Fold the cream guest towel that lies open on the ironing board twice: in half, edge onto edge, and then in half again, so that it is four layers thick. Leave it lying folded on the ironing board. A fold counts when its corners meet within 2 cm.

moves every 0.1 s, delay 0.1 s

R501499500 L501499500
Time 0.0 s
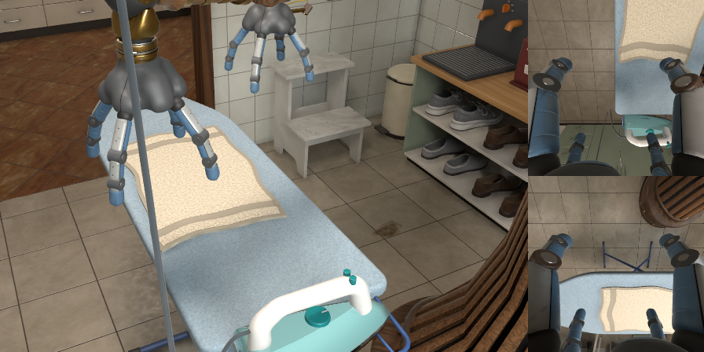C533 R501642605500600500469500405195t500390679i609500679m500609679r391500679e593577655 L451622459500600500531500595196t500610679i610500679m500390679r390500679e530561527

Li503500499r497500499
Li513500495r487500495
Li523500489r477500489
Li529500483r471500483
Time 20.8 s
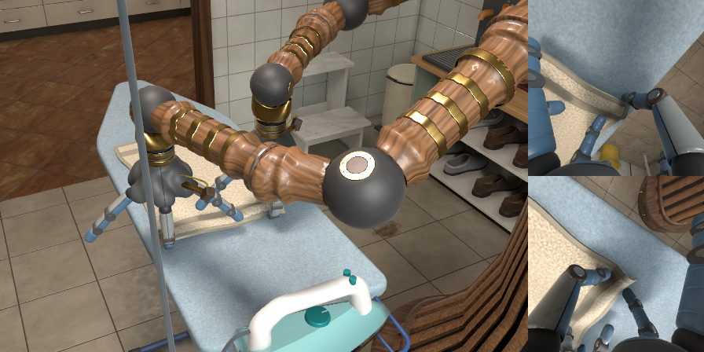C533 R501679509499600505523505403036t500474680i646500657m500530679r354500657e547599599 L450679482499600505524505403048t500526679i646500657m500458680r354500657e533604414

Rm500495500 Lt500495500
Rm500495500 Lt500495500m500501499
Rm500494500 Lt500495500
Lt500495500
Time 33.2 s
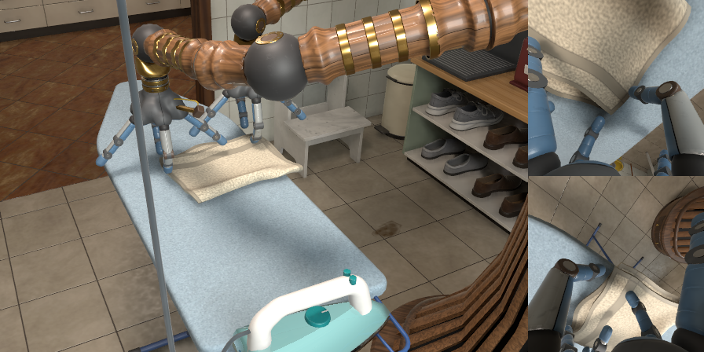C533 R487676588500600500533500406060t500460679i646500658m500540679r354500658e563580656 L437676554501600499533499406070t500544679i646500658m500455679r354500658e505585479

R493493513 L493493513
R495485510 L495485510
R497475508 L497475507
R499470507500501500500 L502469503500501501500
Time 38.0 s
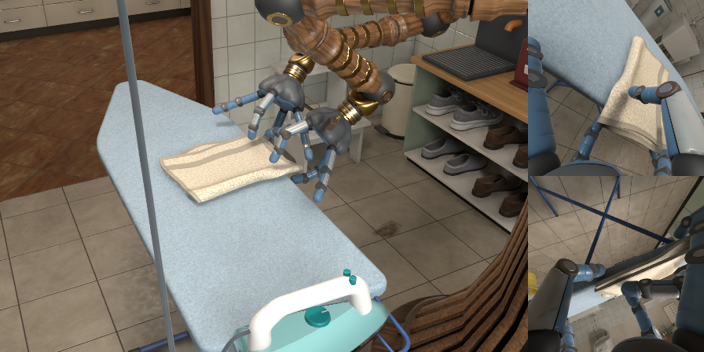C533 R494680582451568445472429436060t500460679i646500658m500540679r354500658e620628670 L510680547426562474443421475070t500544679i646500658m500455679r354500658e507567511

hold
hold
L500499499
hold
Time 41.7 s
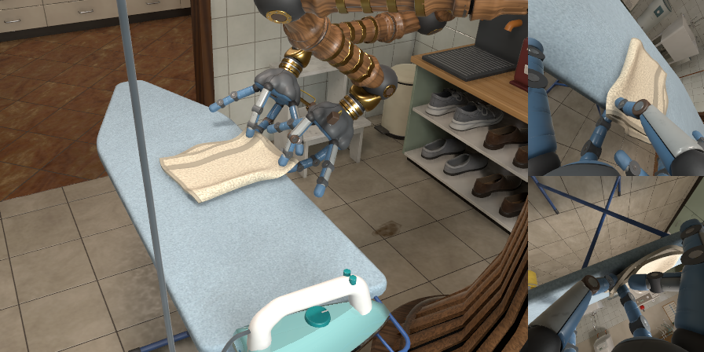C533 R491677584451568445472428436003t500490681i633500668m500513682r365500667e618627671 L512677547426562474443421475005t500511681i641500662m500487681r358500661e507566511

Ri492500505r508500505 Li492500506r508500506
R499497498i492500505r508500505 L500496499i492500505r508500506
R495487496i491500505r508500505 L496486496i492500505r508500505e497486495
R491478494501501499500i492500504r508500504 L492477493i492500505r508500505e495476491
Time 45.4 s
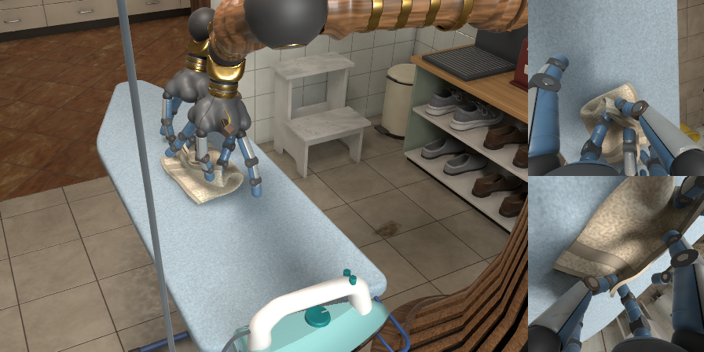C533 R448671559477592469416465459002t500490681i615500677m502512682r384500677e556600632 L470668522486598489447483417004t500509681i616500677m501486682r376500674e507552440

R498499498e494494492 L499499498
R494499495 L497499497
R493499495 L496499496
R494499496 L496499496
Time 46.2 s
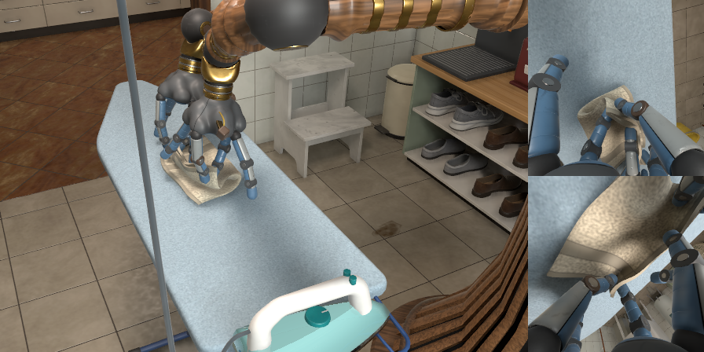C533 R445670556477592469416465459002t500490681i616499677m502512682r384500677e553597627 L468668520486598489447483417004t500509681i616500677m501486682r376500674e507552439

R500499500t500515491 L500499500t500484490m499523486
R498499499t500505495i508501496m498488491r492500496 L499499499t500495495i508500496m499512491
R498498499t500483500i517501491m498511496r481500490 L498499498t500516500i517500491m499489497r487500491
R498498499t500476499i528501482m498525497r477500486 L498498498t500526499i522500487m499478497r479500484
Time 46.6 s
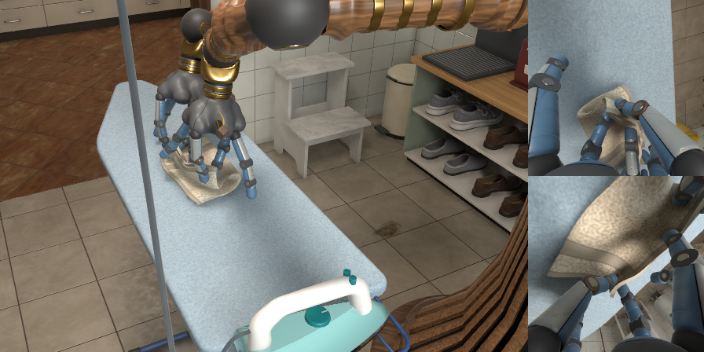C533 R444671556477592469416465459004t500489680i618499676m502512681r381500676e553597626 L467668520486598489447483417005t500511680i619500676m501486681r376500674e507552439

R499497499t500472499i525501483m498528498r479500486 L499497499t500529499i519500488m499472499
R499497498i514501489m500522501r486500489 L499497500i514500489m500479500r487500489
R499497499t500492499i506500495m500510501 L499497499t500507499i510500492m500490501
R499497499t500498500i502500498 L499497499r493500494
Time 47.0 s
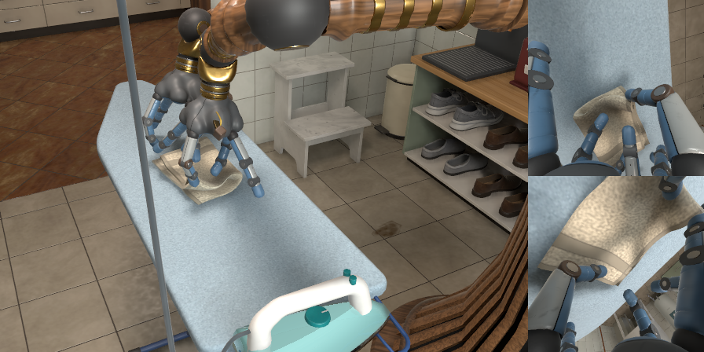C533 R442670555477592469416465459058t500461678i644500660m500538678r356500660e552596625 L466667519486598489447483417060t500540679i642500661m500461678r361500664e507551438

R499496499 L498496499r493500494
R500496499 L499496499
R500495500 L499495499r495500496
R500494500 L499494499
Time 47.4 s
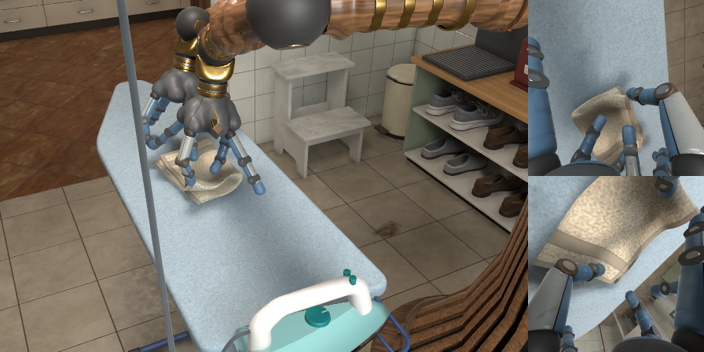C533 R441669554477592470416465459060t500460679i644500659m500540679r354500658e551595624 L465666519486598489447483417061t500540679i646500657m500460679r356500660e507551438

R500489500499500501500 L499489499499500501500
R500484499498501503500i503500497 L500484500498500503500r499500499
R500477500497501505500 L501476501497500504500e499483507
R502471501497501505500 L502470502496500505500e499478509
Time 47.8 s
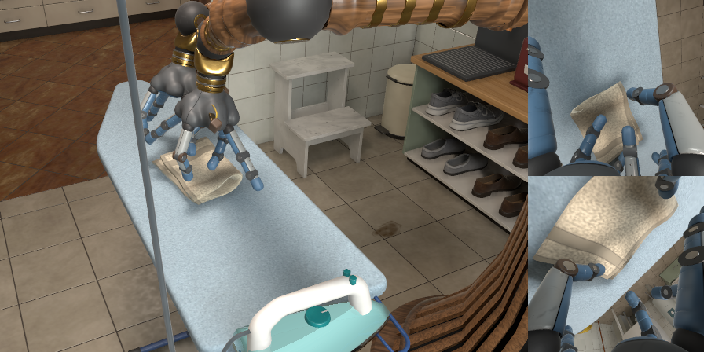C533 R440663554474591468416462460060t500460679i644500659m500540679r354500658e552595627 L464661518484598487447480417061t500540679i646500657m500460679r354500657e508545438

R504464502496501506500 L503464503495500506500e500475509
R506461504496501506500 L506461504495500506500e501473509
R511464510496500505500 L512464505496500505500e501477510
R516468517497500504500 L518468506497500504500e502479508
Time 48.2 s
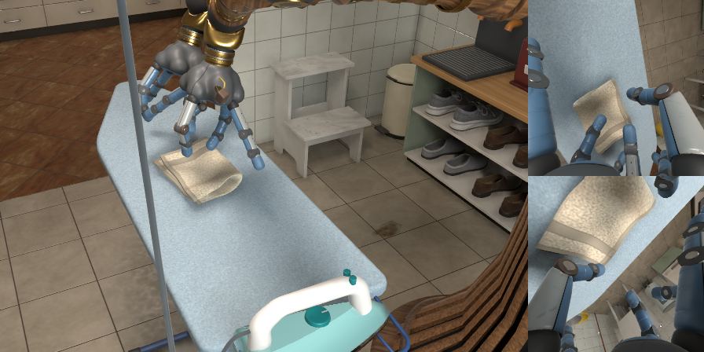C533 R442648555466587464419453464060t500460679i644500660m500540679r354500658e556593637 L465645519475595481449471419061t500540679i646500657m500460679r354500657e509533441

R522473529497500503500e520501534 L526473507497500503500e501481510
R528476538497500503500e526503539 L532476509497500503500e501483512
R531481543498500502500e530505539 L536481510e500487512
R532486544499500501500e532507535 L538485510498499501500
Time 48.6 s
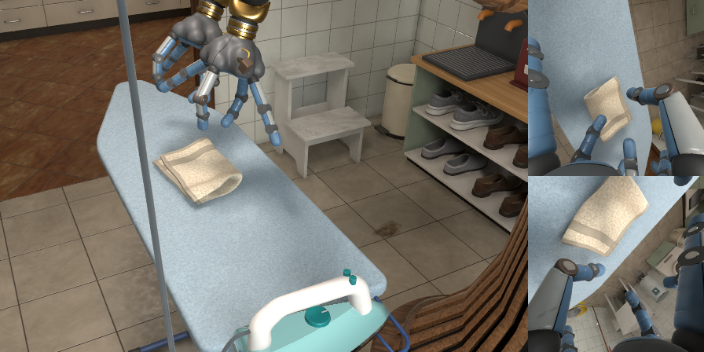C533 R451636568460583461422447466060t500460679i644500660m500540679r354500658e567594655 L477634522470593478451465420061t500540679i646500657m500460679r354500657e510524444

R532490545499500500500e533507533 L537488509
R530493542499500500500e532506529 L535491509499500500500
R519496526 L522495505
hold
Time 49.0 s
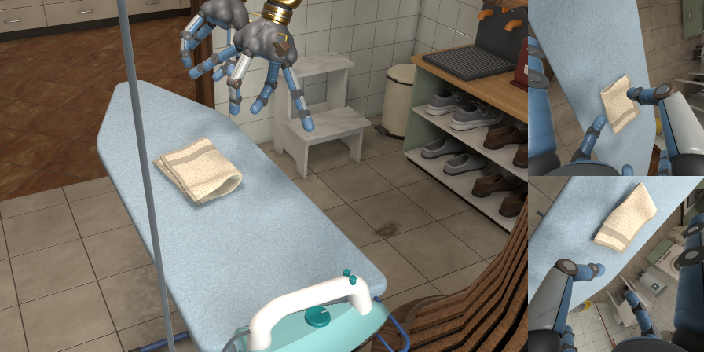C533 R464632587458582460423445468060t500460679i644500660m500540679r354500658e581597668 L492629526468592476452463421061t500540679i646500657m500460679r354500657e510520448

R500501499
hold
L501500499
hold
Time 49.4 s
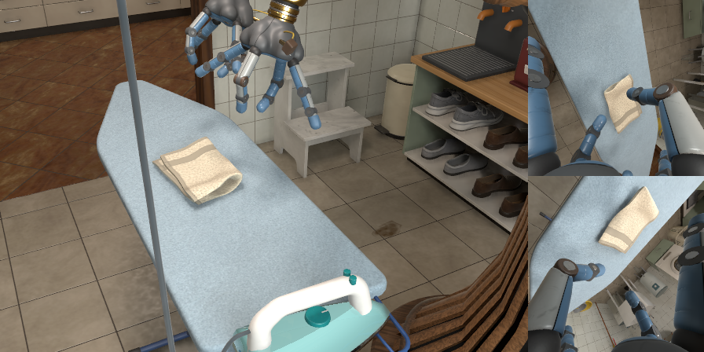C533 R464632587459582460423446467060t500460679i644500660m500540679r354500658e580597668 L492629526469592476452463421061t500540679i646500657m500460679r354500657e510521448

hold
R503499500 L502499500
hold
hold
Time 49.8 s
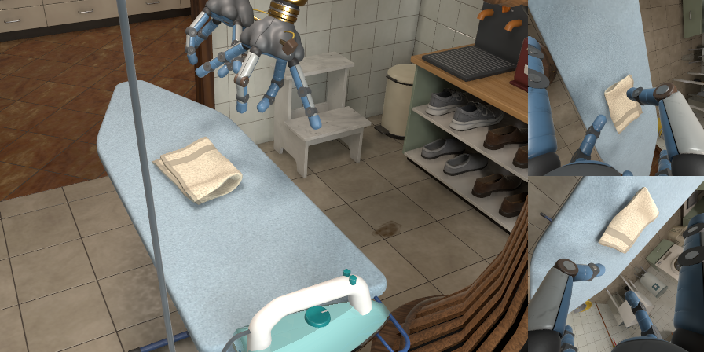C533 R464632587459582460423446467060t500460679i644500660m500540679r354500658e581597668 L492629526469592476452463421061t500540679i646500657m500460679r354500657e510521448

R501499500
R501499500
R504499506 L499501502500501499500t500505500m500495500
R510499515 L493504507500502498500t500511500m500489500
R513499522 L489506510501503497500t500516500m500484500
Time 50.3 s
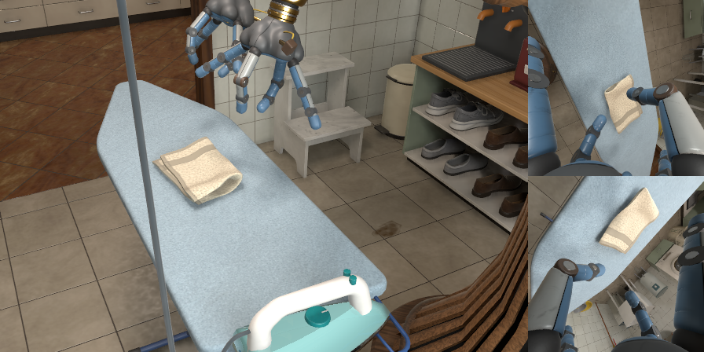C533 R465632589459582460423446467060t500460679i644500660m500540679r354500658e583597670 L491630527470593476450464421065t500542679i646500657m500458679r354500657e509522449

R514500525 L488507511501503496500t500517500m500482500
R514500524e516502511 L487507510501503496500t500518500m500482500
R514499523e515500511 L487507510501503496500t500518500m500482500
R514498522e515501510 L488507510501502496500t500518500m500481500
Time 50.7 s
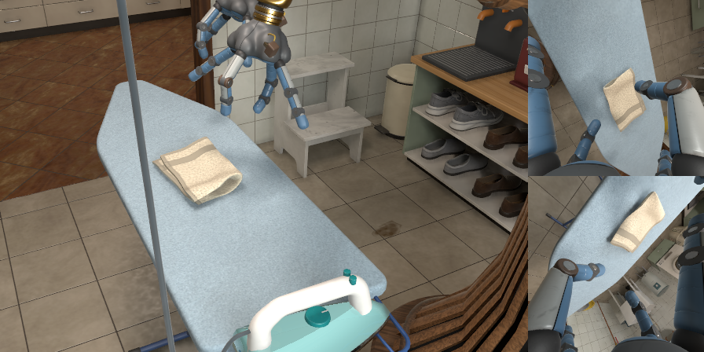C533 R471632600459582460423446467060t500460679i644500660m500540679r354500658e591599675 L485633532475594479445468423107t500564679i646500657m500437679r354500657e507527451

R513499522e514502508 L489507510501502497500t500518500m500481500
R512499521e513501507 L489507509501503497500t500517500m500481500
R512499520e512501507 L489507508501503497500t500518500m500481500
R512500519e512502506 L489507508501503497500t500516499m500482499
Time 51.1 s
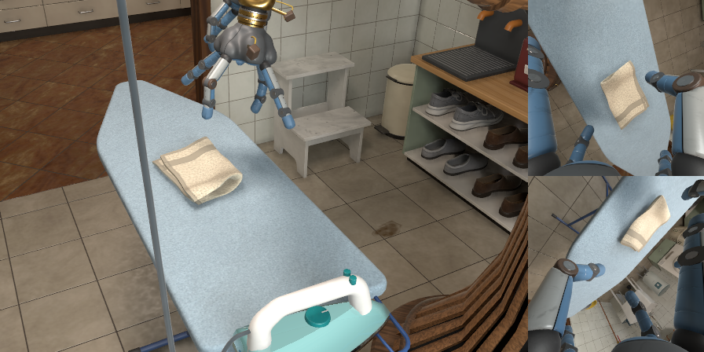C533 R476632610459582460423446467060t500460679i644500660m500540679r354500658e599600679 L480637536480596480440472425153t500587679i646500657m500414680r354500657e506532454

R511500518e510501505 L489506509501502497500
R510499517 L490506509501502497500t500506500m500494499
R509499515 L490508508502503497500
R508499513 L490507508502502497500t500501500
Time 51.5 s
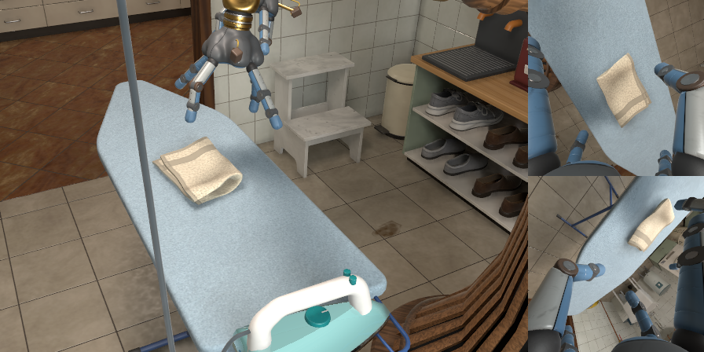C533 R480632618459582460423446467060t500460679i644500660m500540679r354500658e604600682 L475640541485597482435477427181t500601679i646500657m500400679r354500657e504536456

R508499511 L490507507501502497500
R507499510 L491507507501502497500e497510511
R506499509 L491507507501502498500
R505499507 L491507507501502498500
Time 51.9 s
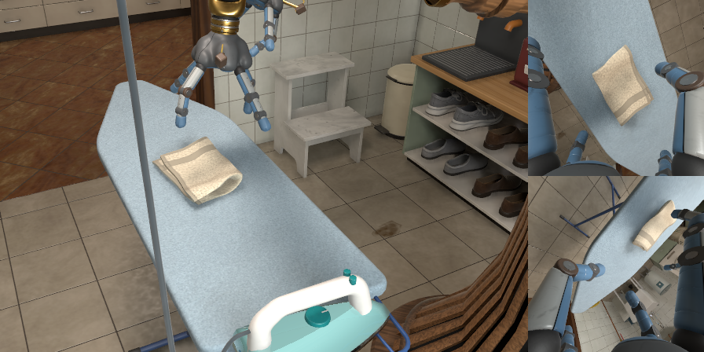C533 R483632624459582460423446467060t500460679i644500660m500540679r354500658e608601684 L470644544489598484432481429182t500601679i646500657m500400679r354500657e503540460

R504499505 L492507507501502497500
L492507506501502498500
R501499500 L491507506501502498500
R501499499 L492507506501502498500
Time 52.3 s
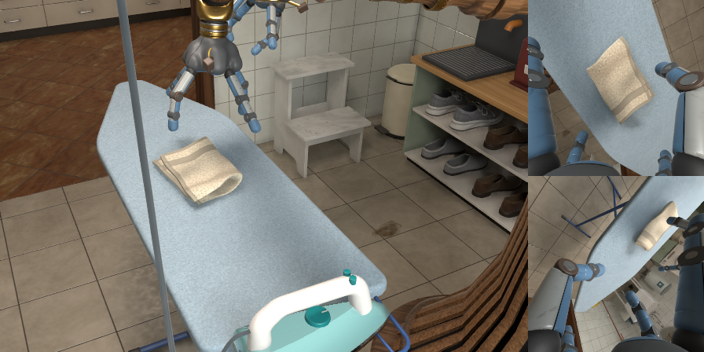C533 R484632626459582460423446467060t500460679i644500660m500540679r354500658e609601684 L466647548493599485429485431182t500601679i646500657m500400679r354500657e502545464

L492507506501502498500
L491507506501502498500
L491507506501502497500e499509513
L492506507501502497500e499510514
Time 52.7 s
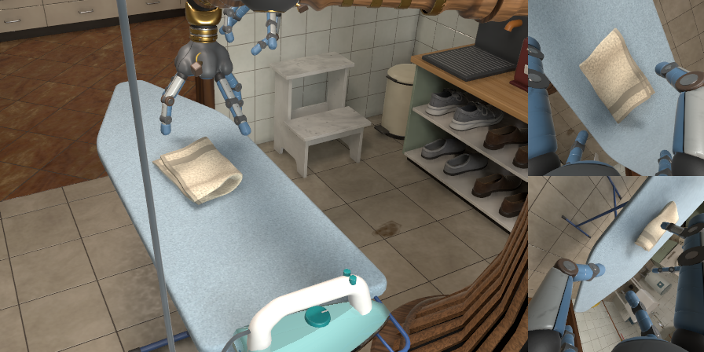C533 R484632626459582460423446467060t500460679i644500660m500540679r354500658e609601684 L462651551497599487426489433182t500601679i646500657m500400679r354500657e501549468

R501499499 L491506507501502498500e499512514
L491506506501502498500
L492507506501502498500
L492506506501502498500
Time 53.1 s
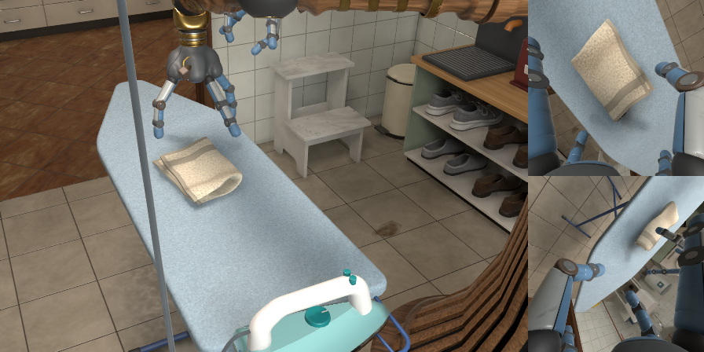C533 R484632626459582460423446467060t500460679i644500660m500540679r354500658e609601684 L458654554501599488424493436182t500601679i646500657m500400679r354500657e501554473

L492506506501502498500
L493507506501502498500
L493507505501502498500
L493507505
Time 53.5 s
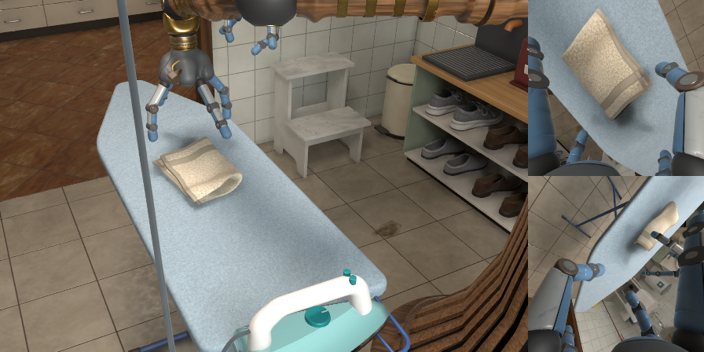C533 R484632626459582460422446467060t500460679i644500660m500540679r354500658e609601684 L454657557505599489422497438182t500601679i646500657m500400679r354500657e501558478

L494507505501501499500
L495507504501502499500
L495507503500501499500
L496508503500501499500
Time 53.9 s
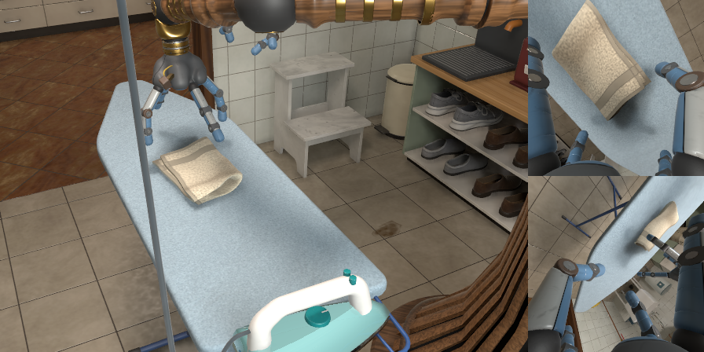C533 R484632626459582460423446467060t500460679i644500660m500540679r354500658e609601684 L451661560507599490420500440182t500601679i646500657m500400679r354500657e501562483

L496509502501501499500e502508514
L497509501501501499500
L498508501
L499509501
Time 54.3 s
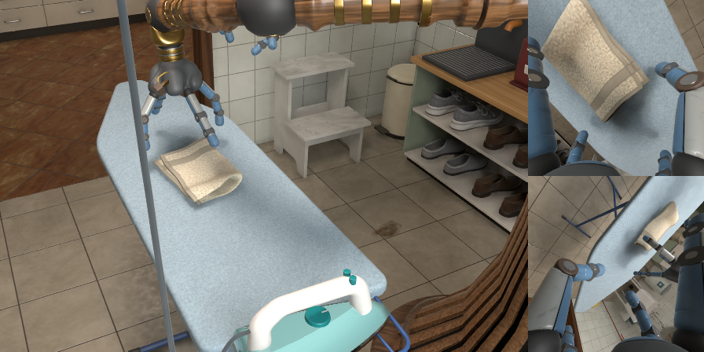C533 R484632626459582460423446467060t500460679i644500660m500540679r354500658e609601684 L449665561510599490419502441182t500601679i646500657m500400679r354500657e502565487

L500510500
L501511499
L500512498
L501513498
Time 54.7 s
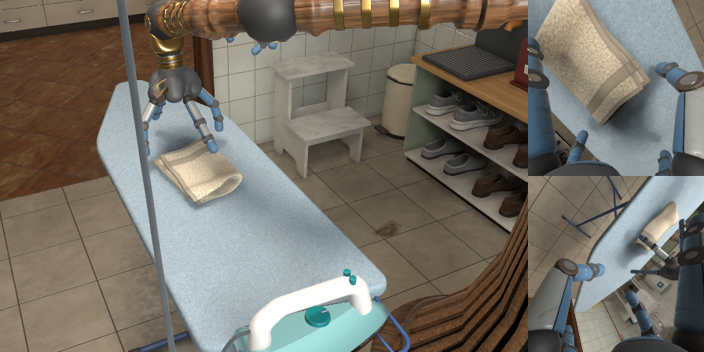C533 R484632626459582460423446467060t500460679i644500660m500540679r354500658e609601684 L449670562509599490419502441182t500601679i646500657m500400679r354500657e502569488

L502514499
L501515499
L501516499
L501512498e502509512
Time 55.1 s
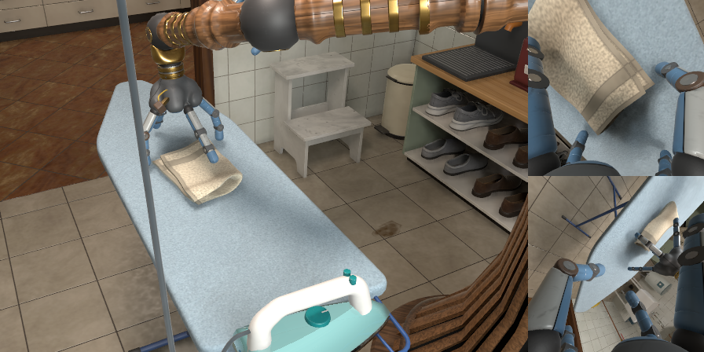C533 R484632626459582460423446467060t500460679i644500660m500540679r354500658e609601684 L449677562509599490419502441182t500601679i646500657m500400679r354500657e503574490

L501505498
hold
hold
Lt500499500
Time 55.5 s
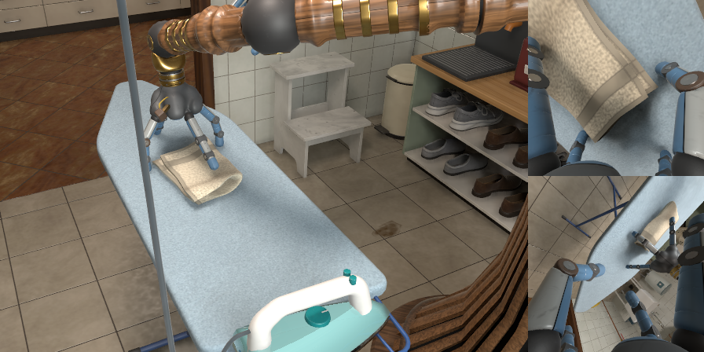C533 R484632626459582460423446467060t500460679i644500660m500540679r354500658e609601684 L449679562509599490419501441182t500601678i646500657m500400679r354500657e503574490

hold
hold
R500499497 L500499498
Lt500499501
L500499498
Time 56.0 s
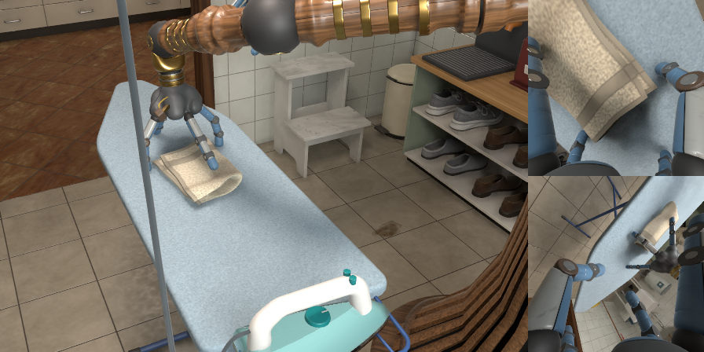C533 R484632626459582460423446467060t500460679i644500660m500540679r354500658e609601684 L449679561509599490419501441181t500600679i646500657m500400679r354500657e503574490

hold
Lt500501500
Lt500498500m500503500
L502499499t500492499m500509500
L503499499t500489500m500512500
L503499500t500490500m500512500
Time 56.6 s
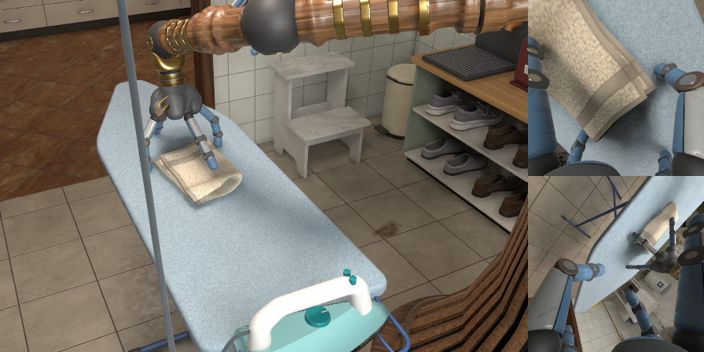C533 R484632626459582460423446467060t500460679i644500660m500540679r354500658e609601684 L449679561509599490419501441166t500593679i646500657m500407679r354500657e503574490

Lt500493500m500512500
L502499500t500495500m500506500
L502499499t500495500m500505500
L503499499t500493500
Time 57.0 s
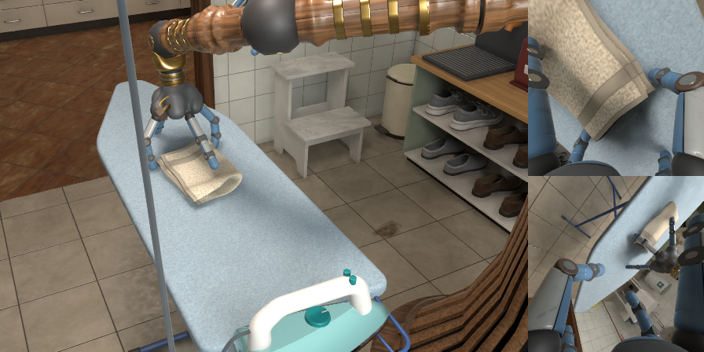C533 R484632626459582460423446467060t500460679i644500660m500540679r354500658e609601684 L449679562509599490419501441149t500586679i646500657m500417679r354500657e503574490

Lt500500501i499500501m500508500r502500501
L502498500t500495501i495500504m500516500r506500505
L502498500500500499500t500490500i492500507m500522499r508500506
L502499500i492500506r508500506
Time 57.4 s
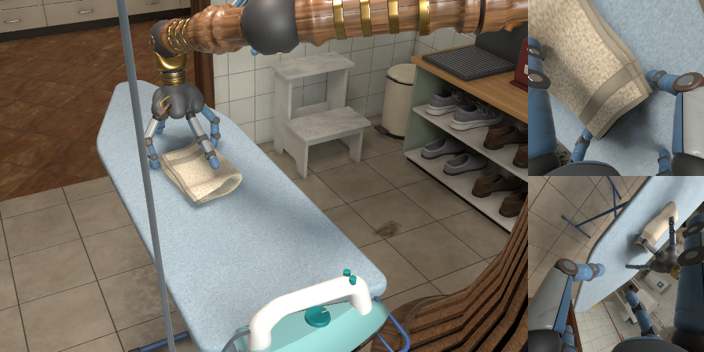C533 R484632626459582460423446467060t500460679i644500660m500540679r354500658e609601684 L450679562510599490419502441129t500580680i642500661m500432679r359500661e503574491

L502499499t500492499i492500506r508500506
L502499499t500495500i492500506r508500506
Lt500495499i492500505m500503500r508500505
Lt500495500i493500505r508500505
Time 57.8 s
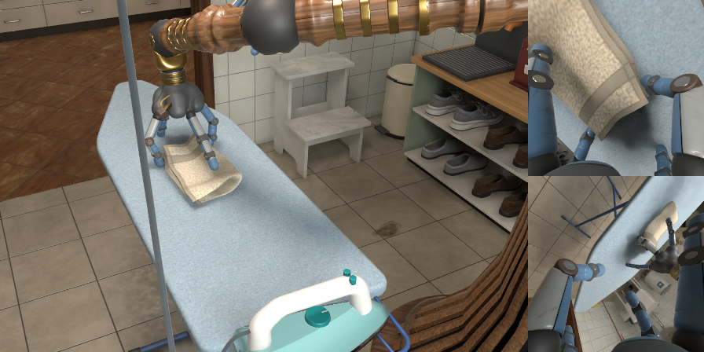C533 R484632626459582460423446467060t500460679i644500660m500540679r354500658e609601684 L450679563510599490419502441110t500571679i633500668m500441678r364500666e503574490

L502500498i498500501r506500504
Li502500499r502500502
Li505500496m500501501r499500500
Lt500499500i507500495r498500499
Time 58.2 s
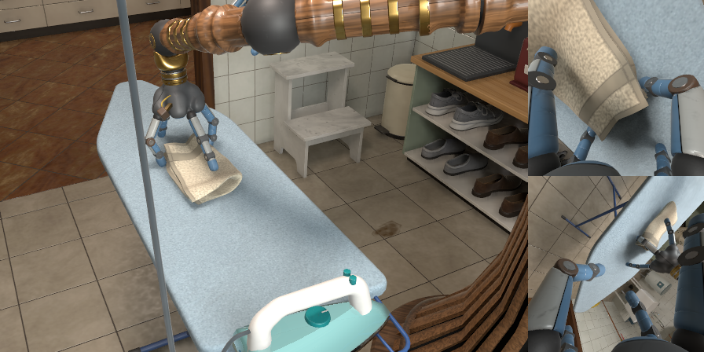C533 R484632626459582460423446467060t500460679i644500660m500540679r354500658e609601684 L450679562509599491419502441106t500568679i632500669m500443678r365500666e503573490

Li507500495r496500497
Lt500499500i506500495r496500497
Li505500496r495500496
hold
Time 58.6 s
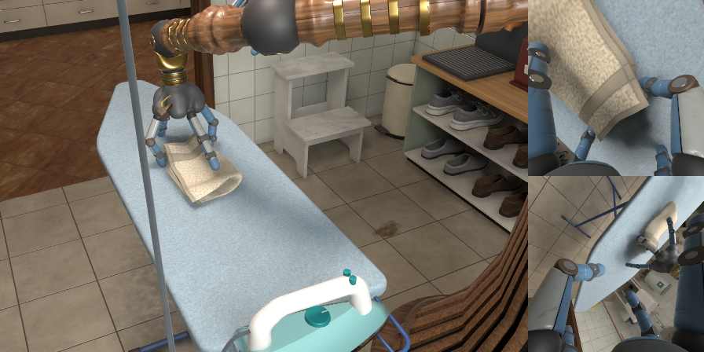C533 R484632626459582460423446467060t500460679i644500660m500540679r354500658e609601684 L450679562510599490419502441105t500567679i639500663m500443679r361500663e503574490

L502499500t500503500i504500497m500494500r497500497
L503499500t500511500i504500497m500481501r496500496
L503499500t500516500i505500496m500474500r495500496
L503499500t500514500m500478500
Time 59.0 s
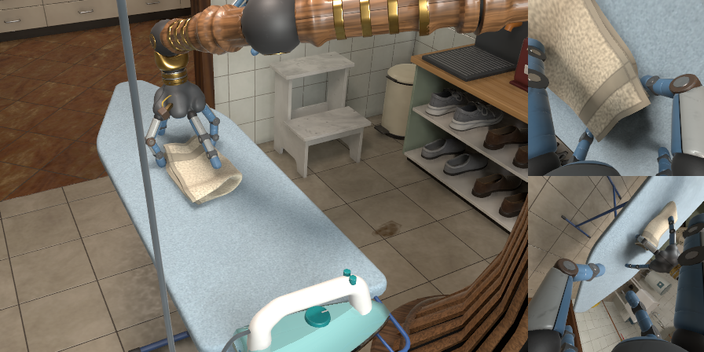C533 R484632626459582460423446467060t500460679i644500660m500540679r354500658e609601684 L451679563510599490419502441130t500577679i644500659m500428680r357500659e503574490

L503499500
L503499500
hold
L503499500
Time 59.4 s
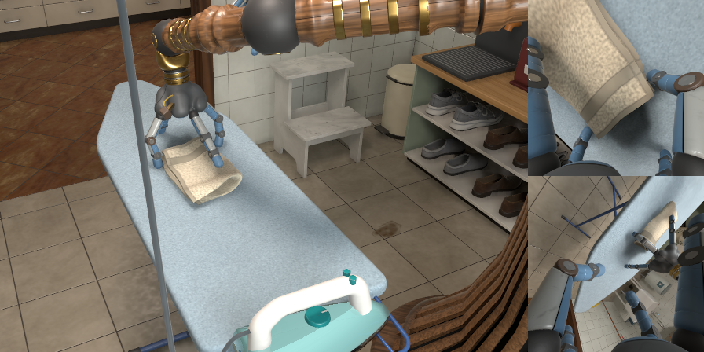C533 R484632626459582460423446467060t500460679i644500660m500540679r354500658e609601684 L452679563510599490419502441150t500585679i646500658m500416679r354500658e503574491

hold
hold
hold
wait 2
Lt500504500m500495500
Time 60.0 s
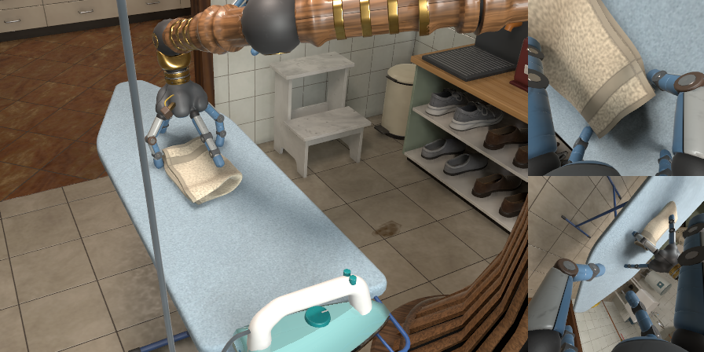C533 R484632626459582460423446467060t500460679i644500660m500540679r354500658e609601684 L452679564510599490419502441150t500585679i646500658m500416679r354500658e503574491

Lt500510500m500490500
hold
hold
hold
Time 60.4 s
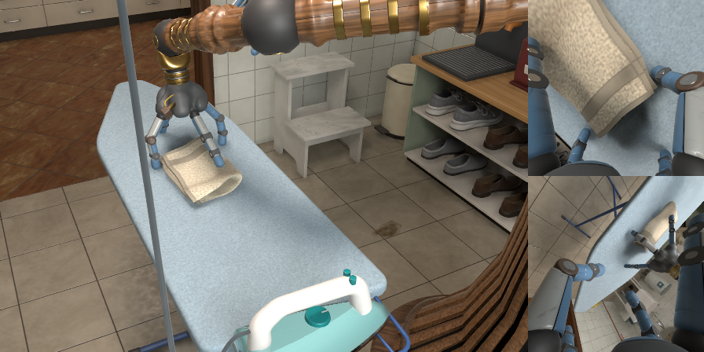C533 R484632626459582460423446467060t500460679i644500660m500540679r354500658e609601684 L452679564510599490419502441169t500594679i646500658m500406679r354500658e503574491

hold
hold
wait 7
L499498498t500505500m500494500
L498497497
